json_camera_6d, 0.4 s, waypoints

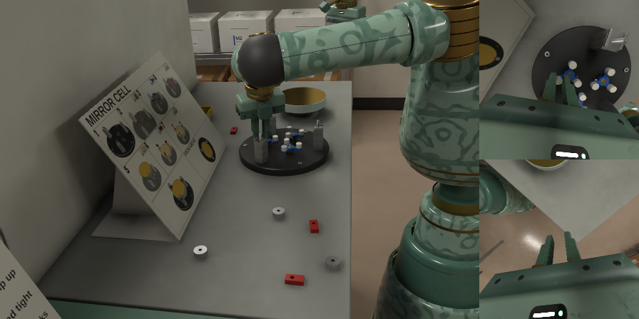R 326 -351 1494, 8 88 48, -70 -29 65, 22. L 53 -57 1212, 4 81 59, 96 -20 21, 13. Base. Camera 587, -8 -88 -48
{"right": {"position": [0.326, -0.351, 1.494], "rotation": [-0.707, 0.386, -0.593, -0.703, -0.290, 0.649], "gripper": 0.022}, "left": {"position": [0.053, -0.057, 1.212], "rotation": [-0.291, -0.557, 0.778, 0.956, -0.203, 0.212], "gripper": 0.013}, "base": [0.000, 0.000, 0.000]}

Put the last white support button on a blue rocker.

{"right": {"position": [0.326, -0.351, 1.495], "rotation": [-0.709, 0.385, -0.591, -0.701, -0.292, 0.651], "gripper": 0.022}, "left": {"position": [0.053, -0.057, 1.213], "rotation": [-0.287, -0.558, 0.779, 0.957, -0.202, 0.207], "gripper": 0.028}, "base": [0.000, 0.000, -0.001]}
